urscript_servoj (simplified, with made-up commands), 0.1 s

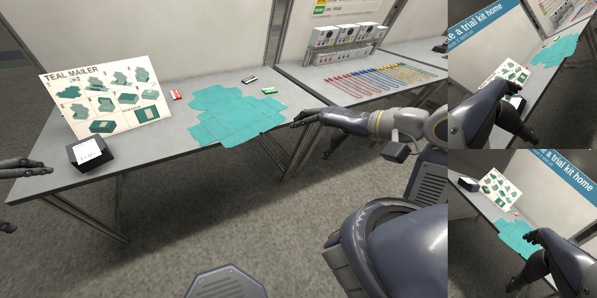R joints 87 54 -30 122 91 -99 -10, 359 -329 1087, 31 14 -94, 85 40 34, 96, tips 15 -12 123, 21 106 124, 4 106 125, -13 107 122, -28 104 102. L joints 94 58 -38 122 95 -92 -10, 359 331 1087, 31 -15 -94, -85 40 -34, 96, tips 15 12 123, 21 -106 124, 4 -106 125, -13 -107 122, -28 -104 102. Torso joints 541. Base. Head -15 47. Camera 107 -18 1401, 65 -17 -74, -25 -97 0
right: servoj([1.5168, 0.9363, -0.5312, 2.1269, 1.5851, -1.7331, -0.1721])
right: rq_move(0)
right: set_thumb([0.015, -0.012, 0.123])
right: set_index([0.021, 0.106, 0.124])
right: set_middle([0.004, 0.106, 0.125])
right: set_ring([-0.013, 0.107, 0.122])
right: set_little([-0.028, 0.104, 0.102])
left: servoj([1.6404, 1.0055, -0.6679, 2.1263, 1.6595, -1.6122, -0.1790])
left: rq_move(0)
left: set_thumb([0.015, 0.012, 0.123])
left: set_index([0.021, -0.106, 0.124])
left: set_middle([0.004, -0.106, 0.125])
left: set_ring([-0.013, -0.107, 0.122])
left: set_little([-0.028, -0.104, 0.102])
set_torso([0.541])
set_base([0.000, 0.000, 0.0000])
set_head([-0.2574, 0.8290])

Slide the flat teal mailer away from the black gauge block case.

left: servoj([1.6400, 1.0056, -0.6688, 2.1258, 1.6582, -1.6121, -0.1793])
set_base([0.026, -0.040, 0.0128])
